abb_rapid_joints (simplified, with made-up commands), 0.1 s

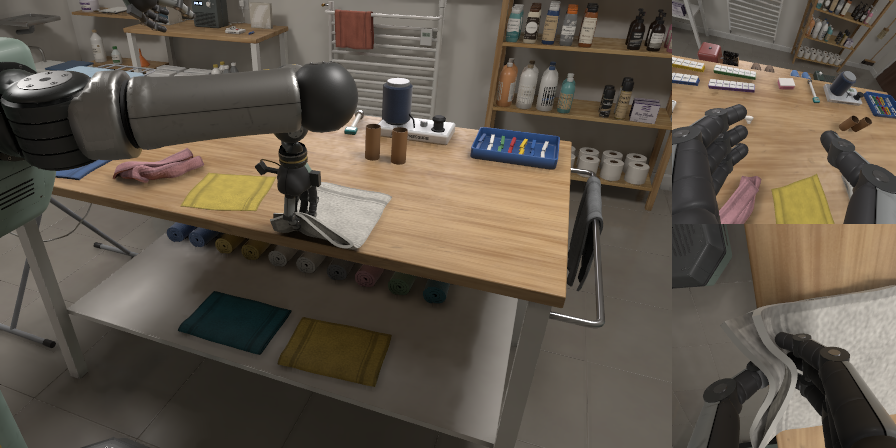R joints 96 62 -107 106 -75 -4 133, 504 -361 875, 8 0 -100, 100 1 8, 5, tips 0 -13 146, 23 1 146, 0 10 148, -23 6 147. L joints 137 24 -124 97 -42 -8 -105, 737 77 1246, 81 -20 -55, -10 -97 20, 76, tips 0 48 145, 23 -46 147, 0 -46 147, -23 -46 147. Torso joints 720. Camera -398 -818 1466, 80 32 -51, 37 -93 -1
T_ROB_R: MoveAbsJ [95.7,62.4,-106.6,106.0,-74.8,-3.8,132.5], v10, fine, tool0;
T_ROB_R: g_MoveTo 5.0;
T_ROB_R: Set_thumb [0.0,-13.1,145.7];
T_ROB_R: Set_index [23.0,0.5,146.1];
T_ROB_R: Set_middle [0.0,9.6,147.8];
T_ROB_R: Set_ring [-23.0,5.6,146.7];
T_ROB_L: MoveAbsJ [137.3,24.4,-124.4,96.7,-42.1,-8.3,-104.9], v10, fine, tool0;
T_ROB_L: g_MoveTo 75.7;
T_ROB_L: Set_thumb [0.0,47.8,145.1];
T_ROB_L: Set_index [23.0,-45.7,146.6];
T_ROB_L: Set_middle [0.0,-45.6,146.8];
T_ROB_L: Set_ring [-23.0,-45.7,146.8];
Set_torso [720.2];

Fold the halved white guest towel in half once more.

T_ROB_R: MoveAbsJ [96.9,58.7,-108.5,101.0,-77.0,0.9,131.3], v200, fine, tool0;
T_ROB_R: g_MoveTo 0.0;
T_ROB_R: Set_thumb [0.0,-2.3,141.2];
T_ROB_R: Set_index [23.0,-3.0,144.3];
T_ROB_R: Set_middle [0.0,1.6,144.9];
T_ROB_R: Set_ring [-23.0,1.0,144.5];
T_ROB_L: MoveAbsJ [137.2,24.4,-124.5,96.6,-41.9,-8.4,-105.0], v10, fine, tool0;
T_ROB_L: g_MoveTo 75.5;
T_ROB_L: Set_thumb [0.0,47.5,145.1];
T_ROB_L: Set_index [23.0,-45.2,146.6];
T_ROB_L: Set_middle [0.0,-45.4,146.8];
T_ROB_L: Set_ring [-23.0,-45.4,146.8];
Set_torso [721.1];
